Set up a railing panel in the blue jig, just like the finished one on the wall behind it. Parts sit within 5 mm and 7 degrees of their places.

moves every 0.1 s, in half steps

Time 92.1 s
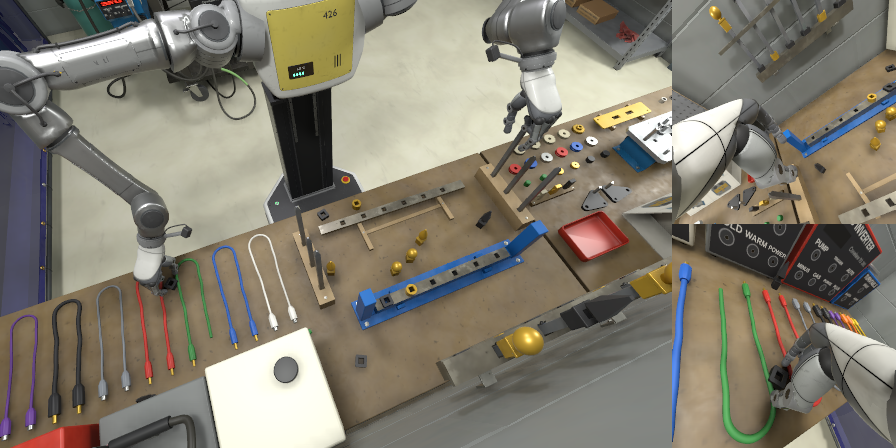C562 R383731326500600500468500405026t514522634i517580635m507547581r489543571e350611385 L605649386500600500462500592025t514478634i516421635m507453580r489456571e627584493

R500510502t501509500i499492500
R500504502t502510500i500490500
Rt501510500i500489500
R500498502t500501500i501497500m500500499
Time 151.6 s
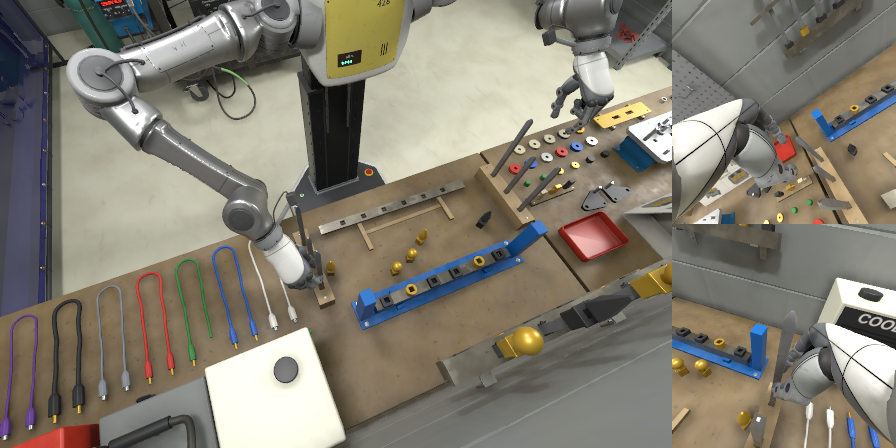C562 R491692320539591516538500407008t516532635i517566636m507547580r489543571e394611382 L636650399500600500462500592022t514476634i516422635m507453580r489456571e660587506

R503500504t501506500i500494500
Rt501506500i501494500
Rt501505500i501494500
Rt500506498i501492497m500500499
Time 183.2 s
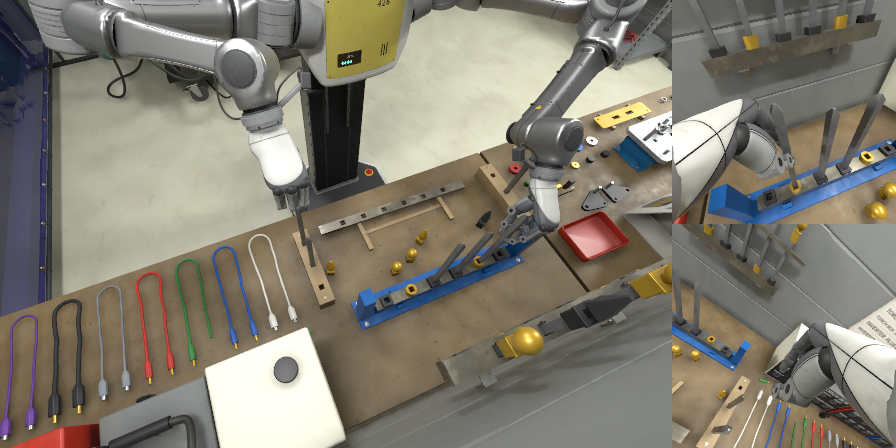C562 R483636336500600500538500408011t515531634i517571635m507547580r489543571e390586395 L601679337461591484462500593000t517462633i518441635m507452568r489453560e654612446

Lt504469486
Lt504469486
Lt504469486
L499498504t504469486
L499500504500498500500t504469486
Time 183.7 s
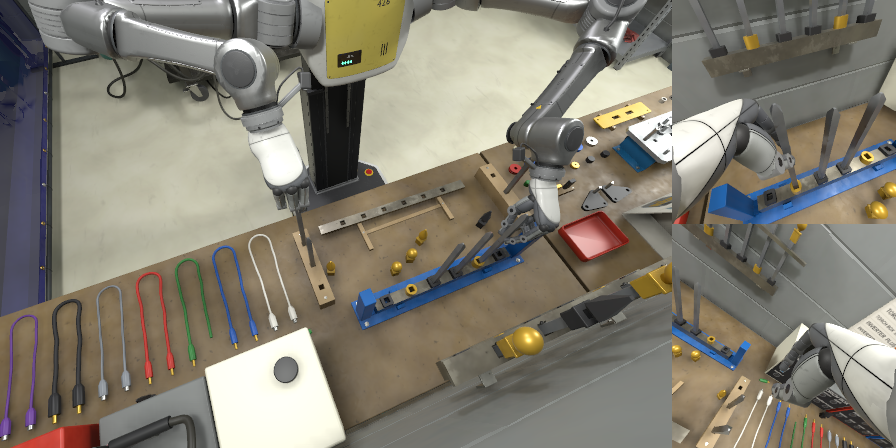C562 R483636336500600500538500408011t515531634i517571635m507547580r489543571e390586395 L602679337461591484462500593000t517462633i518441635m507452568r489453560e654612446

L501502504500496500500t504469486
L499504506498496500500t504469486
L499504506498496500500t504469486
L501502506t504469486
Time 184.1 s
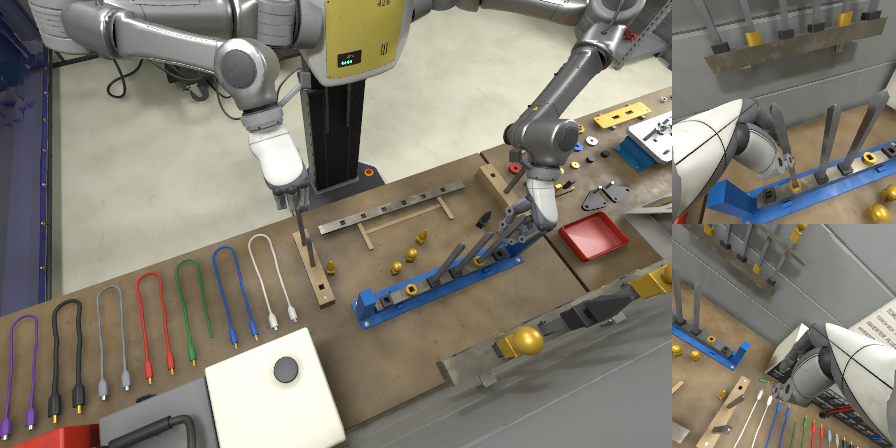C562 R483636336500600500538500408011t515531634i517571635m507547580r489543571e390586395 L602680338461591483459500591000t517462633i518441635m507452568r489453560e654614446

L499502506500498500500t504469486
L499504504t504469486
L500508502t504469486
L500508502t504469486e494502491
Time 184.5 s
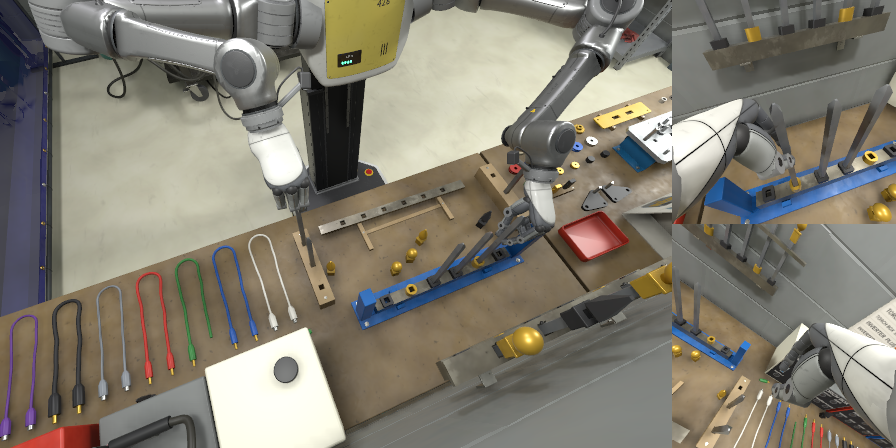C562 R483636336500600500538500408011t515531634i517571635m507547580r489543571e390586395 L602683338462591483459500591000t517462633i518441635m507452568r489453560e654616446

L501508504t504469486
L501508504t504469486
L500508502t504469486
L500508502t504469486
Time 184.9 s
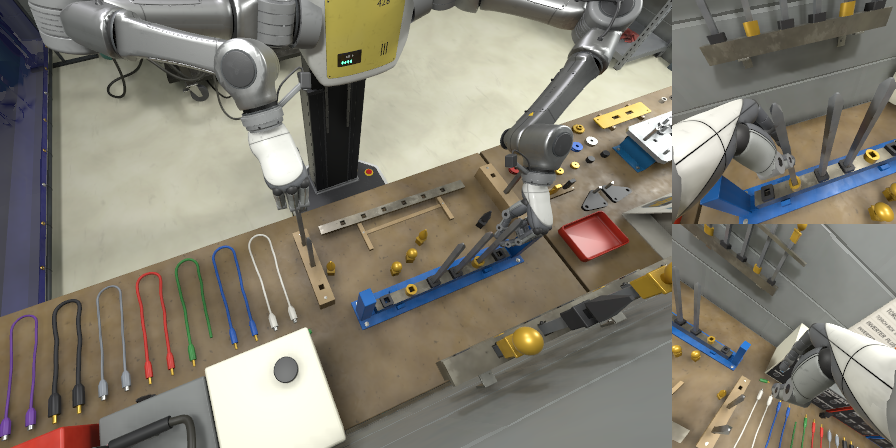C562 R483636336500600500538500408011t515531634i517571635m507547580r489543571e390585395 L601685338461591482459500591000t517462633i518441635m507452568r489453560e654617445

L500508502t504469486
L498508502t504469486
L498508502t504469486
L500508502t504469486
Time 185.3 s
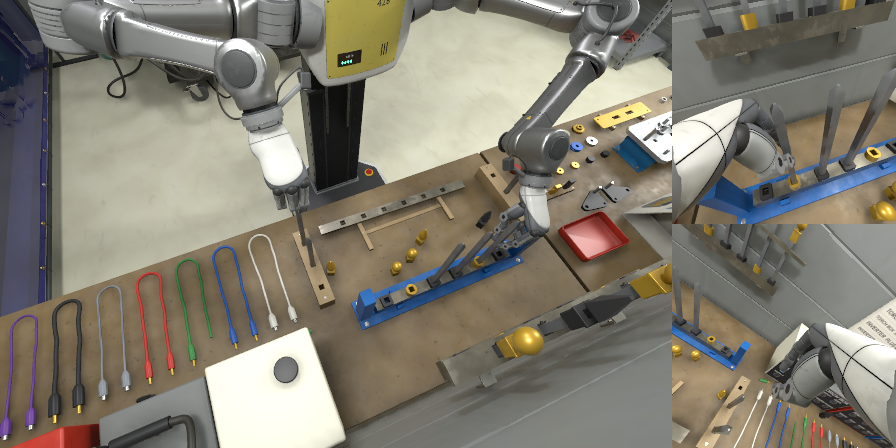C562 R483636336500600500538500408011t515531634i517571635m507547580r489543571e390585395 L601687338461591483459500591000t517462633i518441635m507452568r489453560e654619445

L500508502t504469486
L500508502t504469486
L500508502t504469486
L501508504t504469486
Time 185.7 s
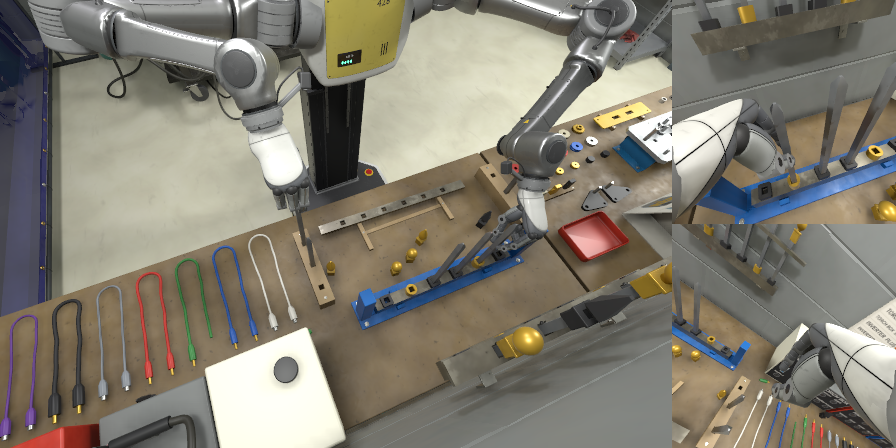C562 R483636336500600500538500408011t515531634i517571635m507547580r489543571e390585395 L601690337461591483459500591000t517462633i518441635m507452568r489453560e654621445

L501508504t504469486i506529485
L500508502t504469486
L500508502t504469486
L501508504t504469486
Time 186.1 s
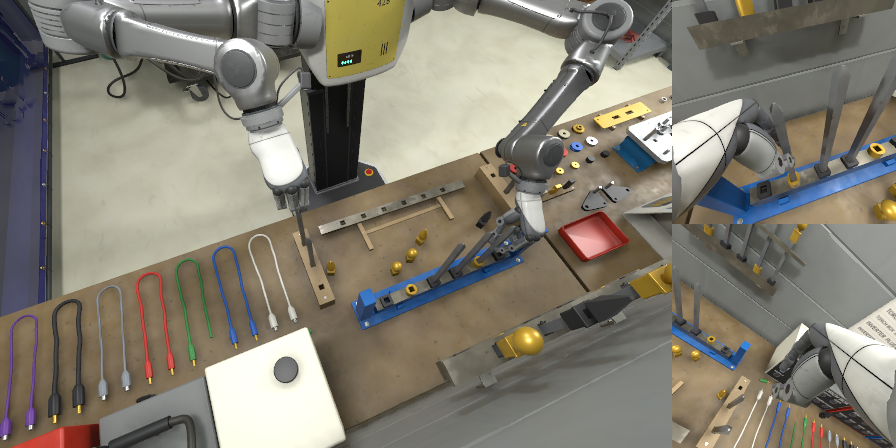C562 R483636336500600500538500408011t515531634i517571635m507547580r489543571e390585395 L601693337462591483459500591000t517462633i517440635m507452568r489453560e654623445

L501508504t504469486
L498506502t504469486
L498506502t504469486
L501508504t504469486
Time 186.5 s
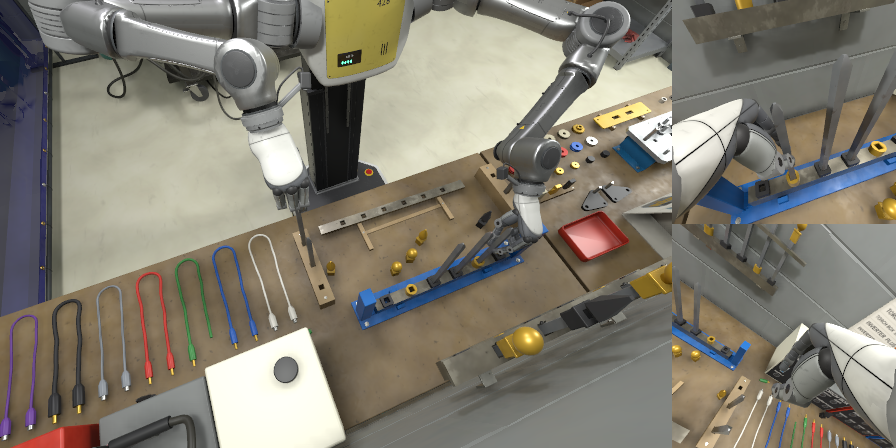C562 R483636336500600500538500408011t515531634i517571635m507547580r489543571e390585395 L601695338462591483459500591000t517462633i517440635m507452568r489453560e654625445

L501508504t504469486
L500506502t504469486
Lt504469486
L501502504t504469486
Lt503469486
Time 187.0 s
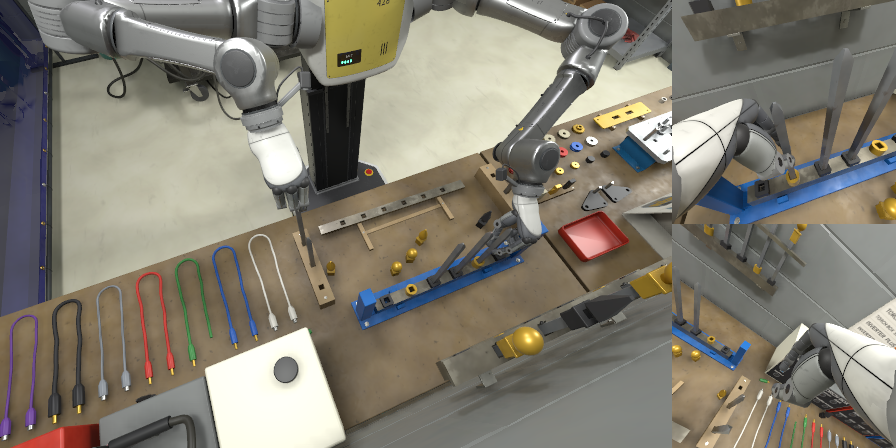C562 R483636336500600500538500408011t515531634i517571635m507547580r489543571e390585395 L601696338461591482459500591000t517462633i517440635m507452568r489453560e654626445

L500498502t503469486
Lt503469486
Lt503469486
Lt503469486
Lt503469486
Lt503469486
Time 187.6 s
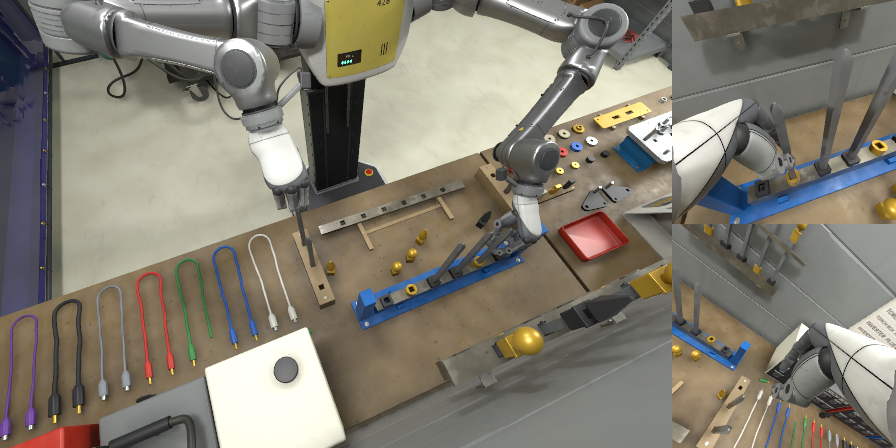C562 R483636336500600500538500408011t515531634i517571635m507547580r489543571e390585395 L601696337461591482459500591000t517462633i517440635m507452568r489453560e654626445

R500494500t499497500i499502500 Lt502477491i504521490
R498482486501500496500i499503500 Lt500493498i501506498
R494468475505500491500 Lt500501500i500499500
R476456470506500487500
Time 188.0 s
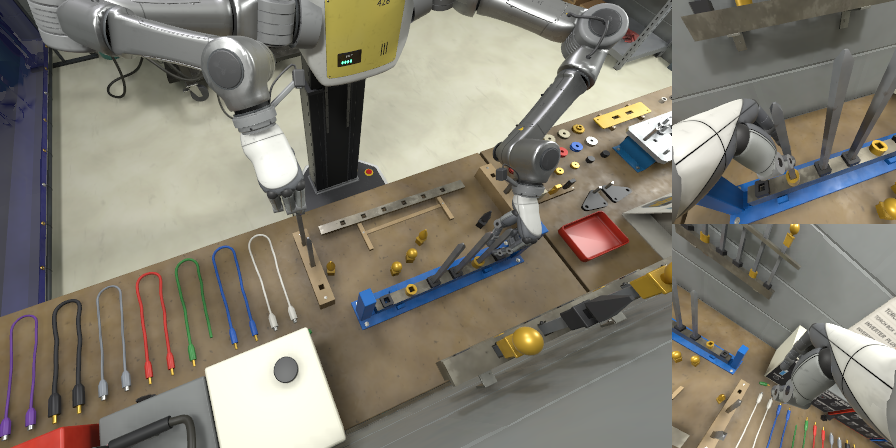C562 R482631332505600502538500408015t515528634i516573635m507547580r489543571e390585396 L601696337461591482459500591003t516464634i518438635m507452568r489453560e654626445

R461454472505500485500 L505498505t500501500
R455466484505500485500 L520490513i500500499
R456486493505500485500 L538480522t499503500i499497500
R464516504504500487500 L557468535t499506500i499492500m500500502r500502503
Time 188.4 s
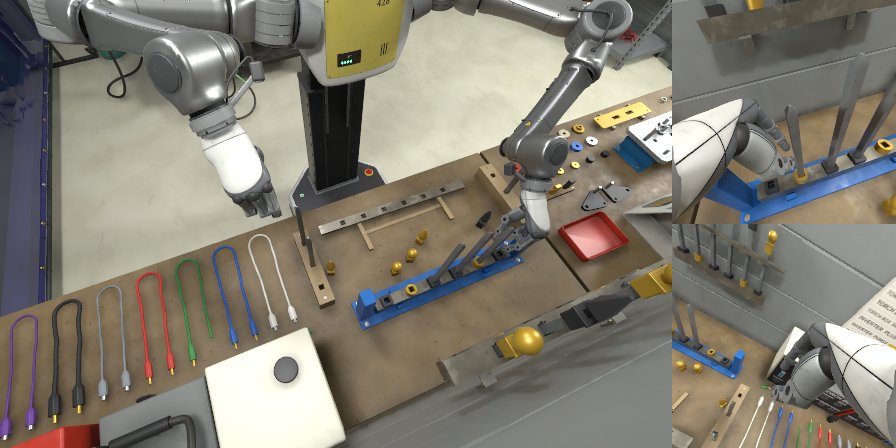C562 R473626328516598506539500408016t515528634i516573635m507547580r489543571e385586403 L607693340462591482459500591006t516466634i517437635m507452568r489453560e656624448

R470542513504500487500 L569456545502500498500t499505500m500501508r500501505
R476568524506500487500 L564442556503502493500t499502500m500500506r500501506e522430555
R481588530506500489500 L553430562505502491500m500500503r500501506
R487596533504500489500 L542424566508500488500m499501504r500501505
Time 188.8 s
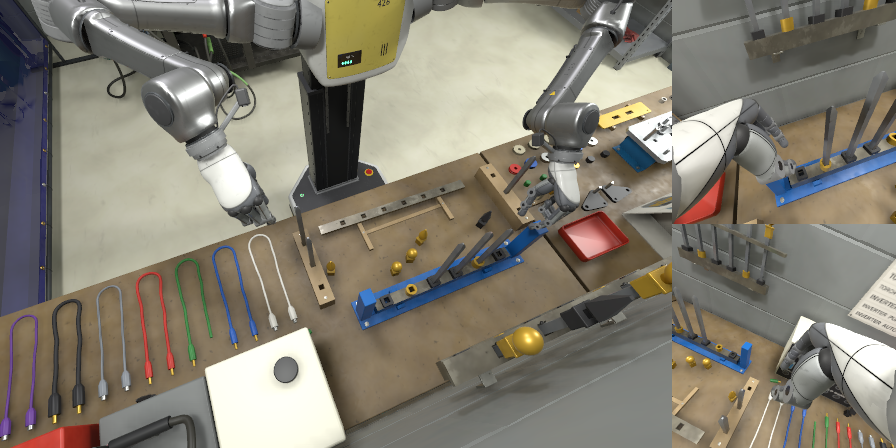C562 R469640332524597510539500408016t515528634i516573635m507547580r489543571e380590411 L619682351465592484459501591012t515469634i517430635m507452574r489455567e661611461

R492598534504500489500 L532422570509502484500r500502504
R494600534504500489500 L526420571509502482500m499500505
R498600533502500489500 L523420573509502482500m500500502
R500600535503500491500 L519422574511502480500m500499502r500500501e495436556
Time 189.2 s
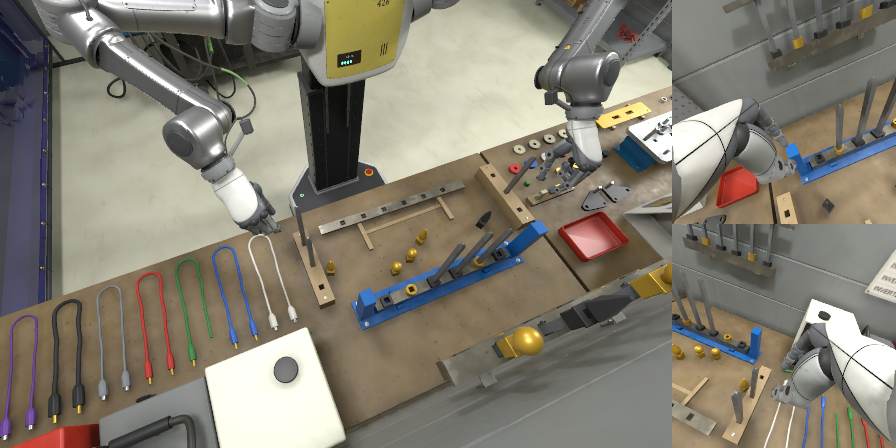C562 R468665340532594513539500408016t515528634i516573635m507547580r489543571e378592414 L627663368479597489460501591012t515469634i517430635m507453579r489457571e662596476

R502598534503500491500 L517422576512502478500
R503592532503500491500 L515424577512502478500
R503584530503500493500 L516428578513502480500
R502570524503500493500 L519434576509502484500
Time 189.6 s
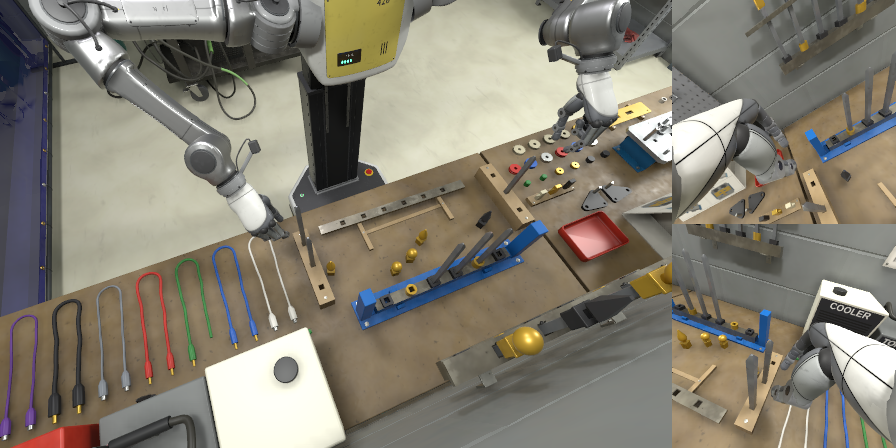C562 R469684346537592515539500408016t515528634i516573635m507547580r489543571e378595409 L631648385494600496461501592012t515469634i517430635m507453580r489457572e661586490

R503556520 L521440572508502488500
R503540518501500496500 L517450562507502491500
R502526512 L513460551
R501514506 L510468537504500497500
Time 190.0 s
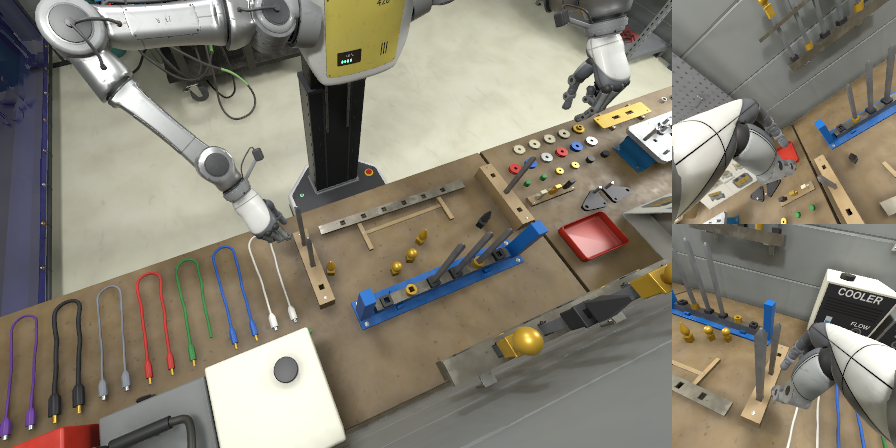C562 R470693349539591516539500408016t515528634i516573635m507547580r489543571e379600406 L635638397499600499462501592012t515469634i517430635m507453580r489457572e660584504

R500504502 L508478525
R500500502 L504490513
hold
L500498502
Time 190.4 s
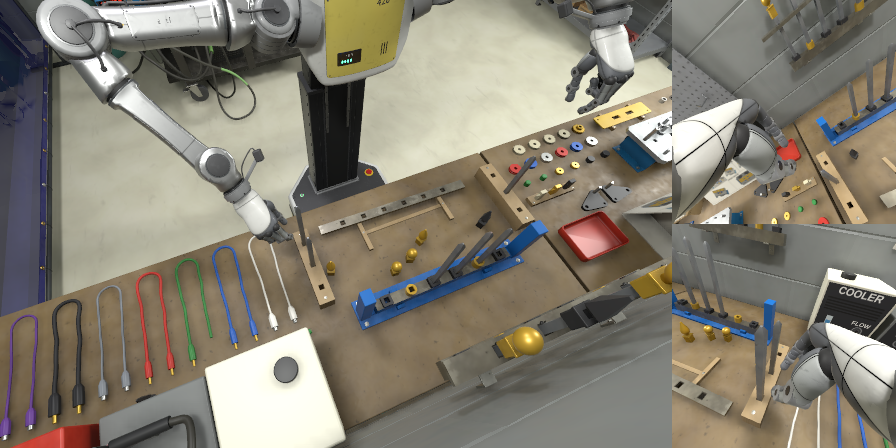C562 R470693349539591516539500408016t515528634i516573635m507547580r489543571e379600405 L636636399500600500461500592012t515469634i517430635m507453580r489457572e659584507

hold
R498498502
hold
R507502507
R518508511500502500500t500501500i500499500
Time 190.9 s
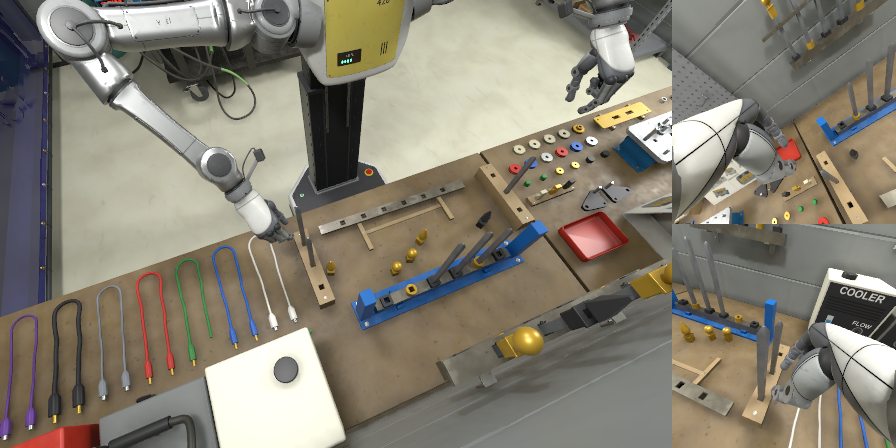C562 R470693350539591516539500408016t515528634i516573635m507547580r489543571e379600405 L636636399500600500461500592012t515469634i517430635m507453580r489457572e659584507

R525510514t501504500i500496500
R527510514500502500500t501505500i500495500e508508478
R522508510t501505500i501495500
R518504509t501504500i501495500
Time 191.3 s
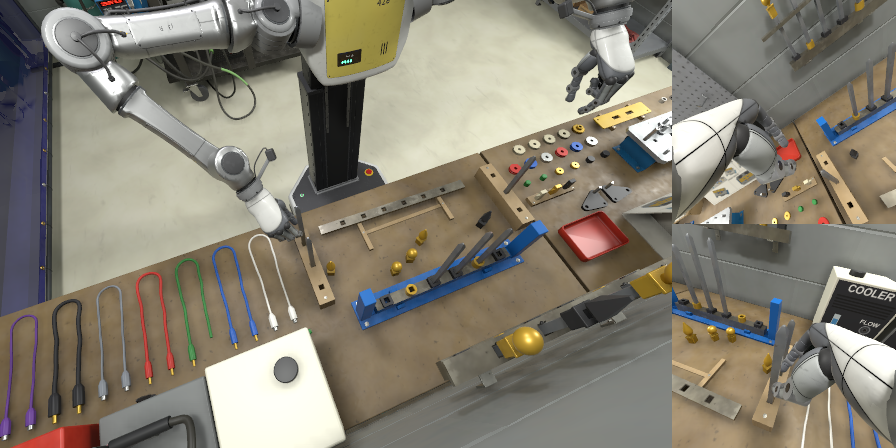C562 R476696352539591516537500407008t516533634i517568636m507547580r489543571e381603401 L636636399500600500461500592012t515469634i517430635m507453580r489457572e659584507

R510502508t501504500i501495500
R503500506i500495500
R500500502t501504500i500495500
Ri500495500
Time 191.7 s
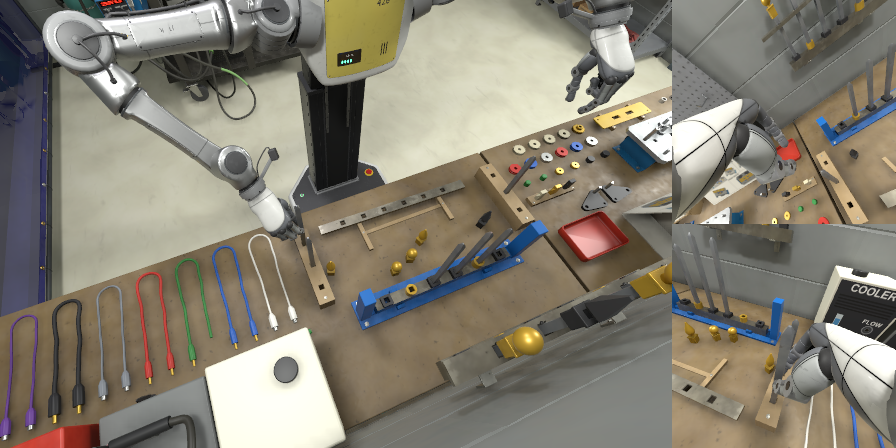C562 R477696352539591516538500407002t516537634i517563636m507547580r489543571e381604400 L636636399500600500461500592012t515469634i517430635m507453580r489457572e659584507

Rt500501500i500499500
Rt501512496i502487495m500500499r500500499
R501500504t503524490i505475488m500500497r500500497
Rt504532485i507468483m500500496
R500498502t503531486r500500497
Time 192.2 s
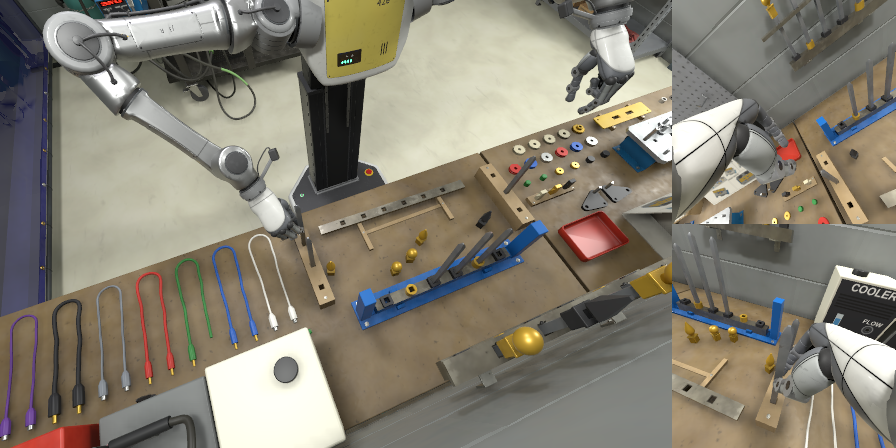C562 R477696353539591516538500407000t517539634i517560635m507547577r489543568e381604400 L636636399500600500461500592012t515469634i517430635m507453580r489457572e659584507

Rt503531486m500500497r500500497
Rt503531486m500500497r500500497
Rt503531485m500500497r500501497
Rt503531485m500500497r500501497
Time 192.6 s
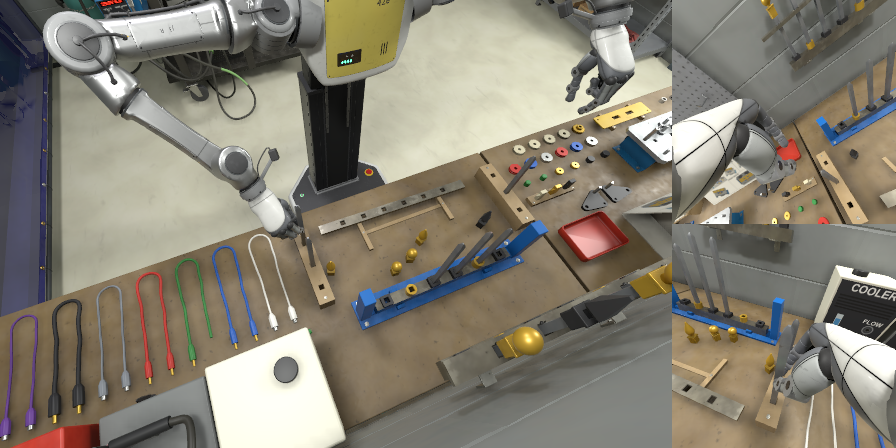C562 R477696352539591516538500407000t517539634i517560635m507547573r489544564e381604400 L636636399500600500461500592012t515469634i517430635m507453580r489457572e659584507

R501498504t503531486i506469484m500500497r500501497
Rt503531486m500500497r500501497
Rt503531486m500500497
R500498502t503531486m500501497r500501499
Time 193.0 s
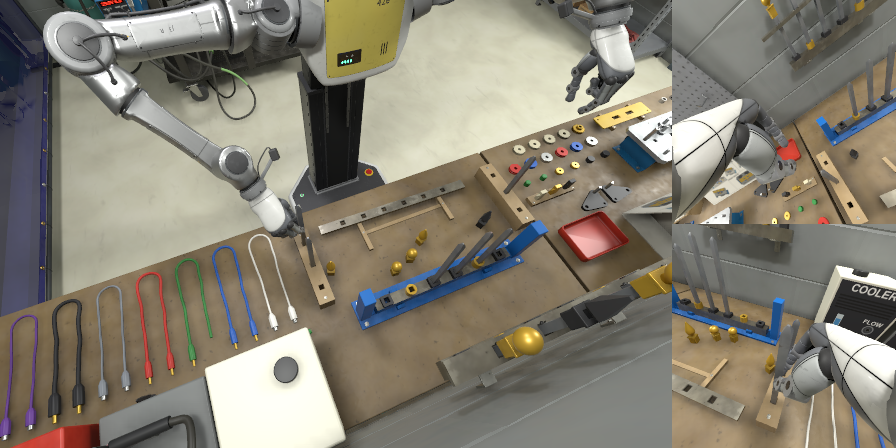C562 R478696353539591516538500407000t517539634i518560635m507547570r489545561e381604400 L636636399500600500461500592012t515469634i517430635m507453580r489457572e659584507

Rt503531486r500502499
R500492502t503531486
R500474502t503531486
R500452502t503531486
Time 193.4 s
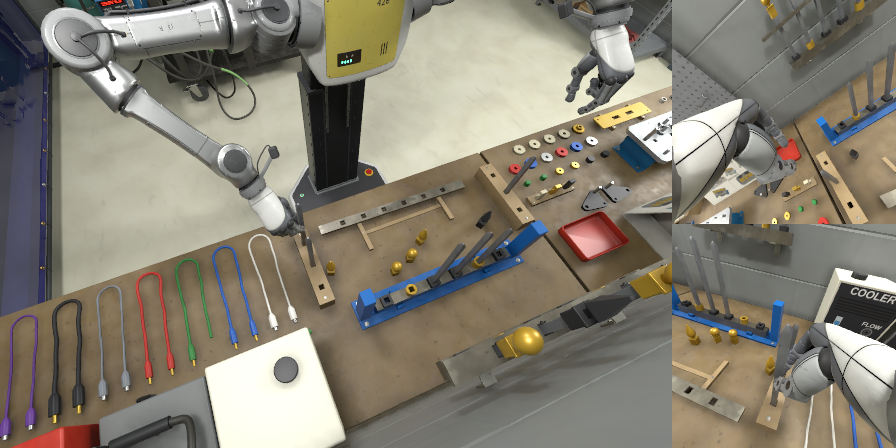C562 R478693352539591516538500407000t517539634i518561635m507548568r489547560e381603401 L636636399500600500461500592012t515469634i517430635m507453580r489457572e659584507

R500434502t504531486
R502420502t504531486
R510422498t504531486
R523434494t504531486
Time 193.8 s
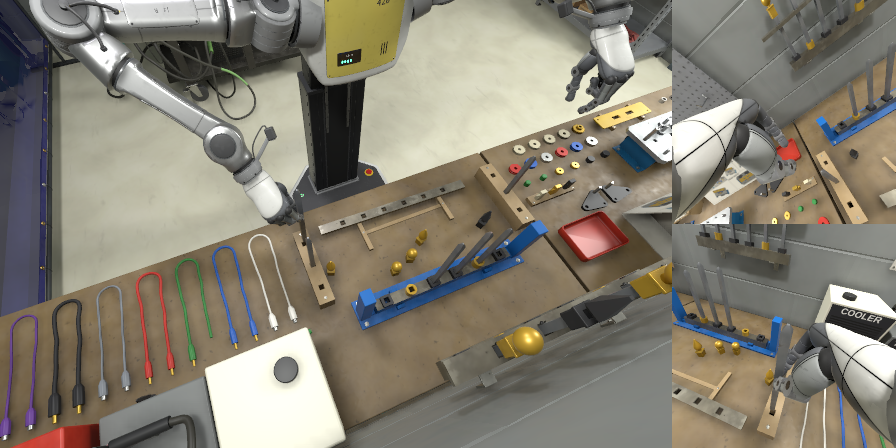C562 R479677352540590516538500407000t517539634i518560635m507548568r489547560e379596407 L636636399500600500461500592012t515469634i517430635m507453580r489457572e659584507

R540448483t504531486
R554460474t504531486
R570470468t504531486
R579476464t504531486
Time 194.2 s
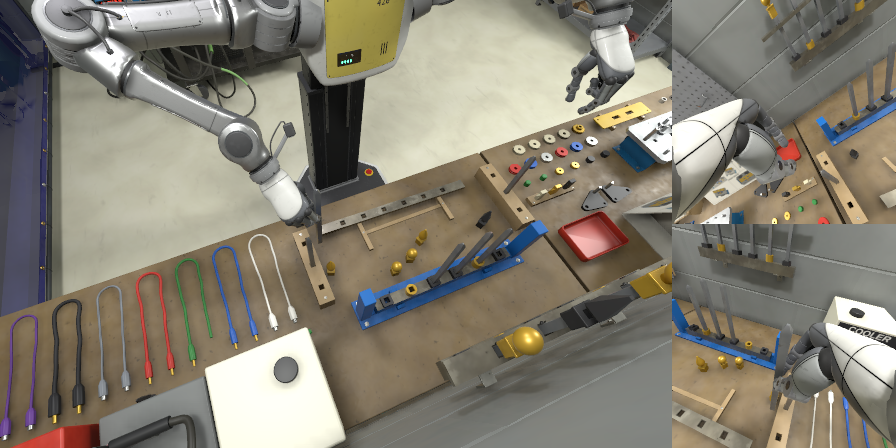C562 R492670345539591516538500407000t517539634i518560635m507548568r489547560e384596398 L636636399500600500461500592012t515469634i517430635m507453580r489457572e659584507

R587480461t504531486e563502416
R586486459t504531486e567500419
R588490458t504531486e572506423
R588496458t504531486e576510426
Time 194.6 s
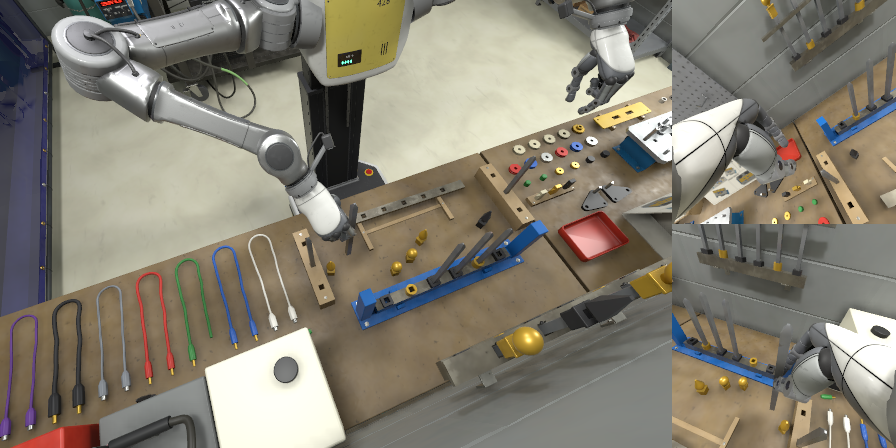C562 R511668336539591517538501407000t517539634i518560635m507548568r489547560e399596381 L636636399500600500461500592012t515469634i517430635m507453580r489457572e659584507

R588498458t504531486e579510431
R588502458t504531486e582512437
R587508461t504531486
R587512461t504531486
